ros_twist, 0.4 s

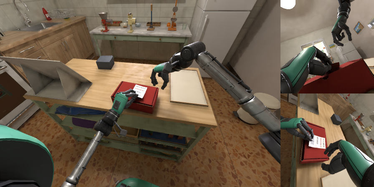R 532 68 989, 0 0 -100, 50 86 0, 30, tips 15 24 125, 24 69 126, 6 69 125, -10 40 66, -22 39 60. L 491 185 918, 87 -34 -36, -37 1 -93, 0, tips 15 -42 124, 24 -52 125, 6 -54 125, -10 -42 56, -22 -42 51. Base. Head 18 40. Camera 119 26 1338, 67 23 -71, 30 -95 -3

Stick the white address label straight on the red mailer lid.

right_twist: {linear: {x: 0.011, y: 0.058, z: -0.023}, angular: {x: 0.00, y: 0.00, z: 0.00}}
right_gripper: {position: 0.030}
right_thumb: {thumb_x: 0.000, thumb_y: 0.000, thumb_z: 0.000}
right_index: {index_x: 0.000, index_y: 0.000, index_z: 0.000}
right_middle: {middle_x: 0.000, middle_y: 0.000, middle_z: 0.000}
right_ring: {ring_x: 0.000, ring_y: 0.000, ring_z: 0.000}
right_little: {little_x: 0.000, little_y: 0.000, little_z: 0.000}
left_twist: {linear: {x: 0.000, y: 0.000, z: 0.000}, angular: {x: 0.00, y: 0.00, z: 0.00}}
left_gripper: {position: 0.000}
left_thumb: {thumb_x: 0.000, thumb_y: 0.000, thumb_z: 0.000}
left_index: {index_x: 0.000, index_y: 0.000, index_z: 0.000}
left_middle: {middle_x: 0.000, middle_y: 0.000, middle_z: 0.000}
left_ring: {ring_x: 0.000, ring_y: 0.000, ring_z: 0.000}
left_little: {little_x: 0.000, little_y: 0.000, little_z: 0.000}
cmd_vel: {linear: {x: 0.000, y: 0.000}, angular: {z: 0.000}}
head: {pan: 0.00, tilt: 0.00}
